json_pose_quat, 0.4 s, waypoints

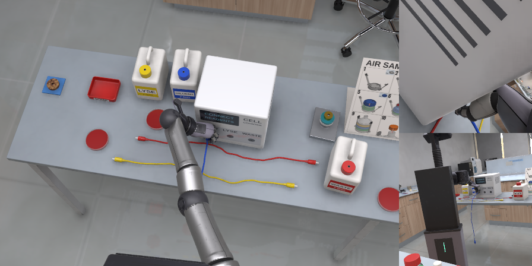R 626 -237 926, 5 -13 -99, -34 -94 10, 10, tips 8 26 105, 16 49 106, 3 48 106, -11 43 101. Base. Camera -104 -121 2538, 42 -5 -91, -23 -97 -6
{"arm": {"position": [0.626, -0.237, 0.926], "rotation": [0.059, 0.983, -0.168, 0.037], "gripper": 0.010, "thumb": [0.008, 0.026, 0.105], "index": [0.016, 0.049, 0.106], "middle": [0.003, 0.048, 0.106], "ring": [-0.011, 0.043, 0.101]}, "base": [0.000, 0.000, 0.000]}

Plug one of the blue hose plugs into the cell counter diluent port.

{"arm": {"position": [0.628, -0.237, 0.925], "rotation": [0.059, 0.983, -0.167, 0.038], "gripper": 0.000, "thumb": [0.014, 0.053, 0.095], "index": [0.016, 0.031, 0.099], "middle": [0.004, 0.038, 0.101]}}
